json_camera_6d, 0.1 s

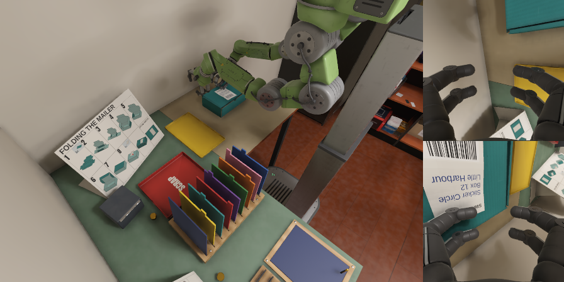R 25 -325 1330, -56 81 21, -48 -11 -87, 45, tips 18 -30 131, 18 31 131, -18 30 130, -18 -31 131. L -80 -293 1179, -34 18 92, 48 88 0, 52, tips 19 34 133, 18 -34 133, -18 -34 133, -18 35 133. Base. Camera 1680, 0 -65 -76
{"right": {"position": [0.025, -0.325, 1.330], "rotation": [0.681, 0.583, -0.444, -0.478, -0.106, -0.872], "gripper": 0.045, "thumb": [0.018, -0.030, 0.131], "index": [0.018, 0.031, 0.131], "middle": [-0.018, 0.030, 0.130], "ring": [-0.018, -0.031, 0.131]}, "left": {"position": [-0.080, -0.293, 1.179], "rotation": [0.808, -0.446, 0.384, 0.483, 0.876, 0.001], "gripper": 0.052, "thumb": [0.019, 0.034, 0.133], "index": [0.018, -0.034, 0.133], "middle": [-0.018, -0.034, 0.133], "ring": [-0.018, 0.035, 0.133]}, "base": [0.000, 0.000, 0.000]}

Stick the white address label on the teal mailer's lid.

{"right": {"position": [0.029, -0.332, 1.319], "rotation": [0.683, 0.581, -0.442, -0.510, -0.055, -0.859], "gripper": 0.038, "thumb": [0.018, -0.026, 0.131], "index": [0.018, 0.026, 0.131], "middle": [-0.018, 0.025, 0.130], "ring": [-0.018, -0.026, 0.131]}, "left": {"position": [-0.081, -0.293, 1.180], "rotation": [0.808, -0.446, 0.384, 0.483, 0.876, 0.001], "gripper": 0.052, "thumb": [0.018, 0.034, 0.133], "index": [0.018, -0.033, 0.133], "middle": [-0.018, -0.034, 0.134], "ring": [-0.018, 0.035, 0.133]}, "base": [0.000, 0.000, 0.000]}
